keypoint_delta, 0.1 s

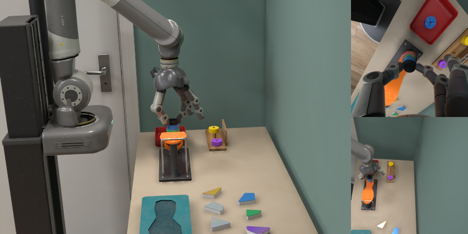R -37 622 1835, 0 100 1, 82 0 57, 27, tips 0 -26 176, 30 95 176, 0 24 178, -30 95 177. Camera 755, -1 32 95, 100 4 0

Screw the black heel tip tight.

R499499501509500516492500482t500507497i500501500m500487495r500501499
